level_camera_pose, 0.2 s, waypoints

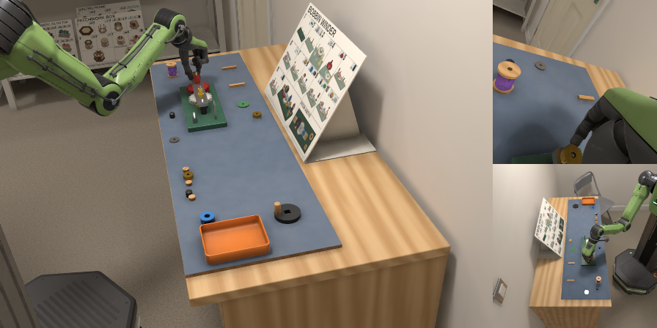R -205 704 1585, 2 100 -1, 45 0 89, 17, tips 15 25 124, 16 69 126, 6 43 74, -10 40 65. Base. Camera 780, -4 55 83, 100 6 0
R449676646502600499545500589017t500500500i500500500m500500500r500500500 B500500500

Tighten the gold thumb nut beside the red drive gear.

R449676647506600495536502593017i499499500
